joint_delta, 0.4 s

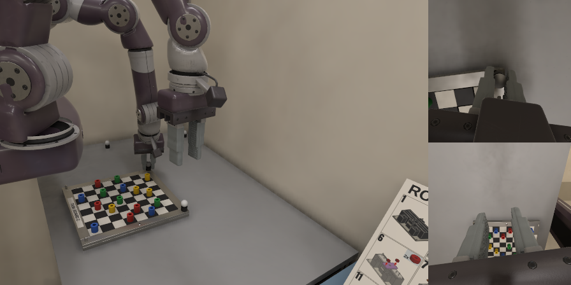R joints 34 5 10 132 0 33 -134, 280 -340 292, 0 0 -100, -99 -17 0, 34. L joints -26 44 40 89 -62 20 159, 386 104 42, 9 30 -95, 95 -30 0, 18. Torso joints 818. Base. Camera 26 -783 533, 54 75 -39, 83 -56 7

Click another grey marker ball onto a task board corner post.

L501497498504503501496482 B500500500
